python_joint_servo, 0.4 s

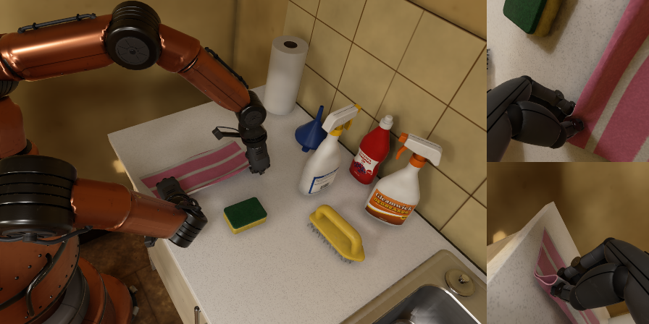R joints -18 82 3 74 -132 -55 28, 390 209 27, -7 44 -90, -65 66 38, 0, tips 12 33 104, 19 41 105, 4 40 106, -11 38 102. L joints 7 63 -28 69 14 31 -83, 567 382 25, -15 53 -84, -60 62 50, 0, tips 13 -36 103, 19 -45 105, 3 -45 104, -10 -41 102. Torso joints 256. Camera 631 -305 768, -9 68 -73, 97 22 8
right.servo_j([-0.307, 1.432, 0.060, 1.285, -2.307, -0.952, 0.497])
right.gripper.move(0.000)
right.move_thumb(0.012, 0.033, 0.104)
right.move_index(0.019, 0.041, 0.105)
right.move_middle(0.004, 0.040, 0.106)
right.move_ring(-0.011, 0.038, 0.102)
left.servo_j([0.123, 1.101, -0.484, 1.202, 0.249, 0.535, -1.455])
left.gripper.move(0.000)
left.move_thumb(0.013, -0.036, 0.103)
left.move_index(0.019, -0.045, 0.105)
left.move_middle(0.003, -0.045, 0.104)
left.move_ring(-0.010, -0.041, 0.102)
torso.move(0.256)

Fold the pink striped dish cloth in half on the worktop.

right.servo_j([-0.300, 1.428, 0.036, 1.266, -2.323, -0.966, 0.498])
right.gripper.move(0.021)
right.move_thumb(0.013, 0.020, 0.104)
right.move_index(0.019, 0.057, 0.105)
right.move_middle(0.004, 0.058, 0.105)
right.move_ring(-0.011, 0.057, 0.103)
left.servo_j([0.138, 1.115, -0.451, 1.169, 0.263, 0.533, -1.459])
left.gripper.move(0.024)
left.move_thumb(0.013, -0.020, 0.105)
left.move_index(0.018, -0.059, 0.105)
left.move_middle(0.003, -0.059, 0.105)
left.move_ring(-0.010, -0.058, 0.102)
